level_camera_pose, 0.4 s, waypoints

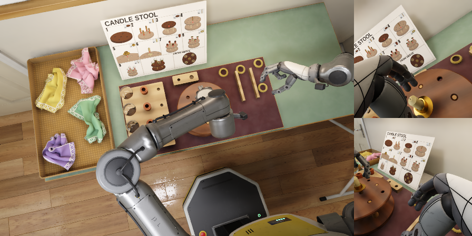R 367 885 290, -46 82 -35, -61 0 79, 48, tips 13 19 134, 25 83 136, 6 83 135, -11 44 71. L 121 907 223, 0 100 2, 30 2 -95, 55, tips 13 -15 134, 26 -87 135, 7 -86 135, -11 -43 71. Base. Camera 1087, 0 98 18, 100 0 0
R592721322454582465439500579048t500500500i500500500m500500500r500500500 L530727306500600502530502405055t500500500i500500500m500500500r500500500 B500500500

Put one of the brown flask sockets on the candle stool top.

Ri500501500 L529718306
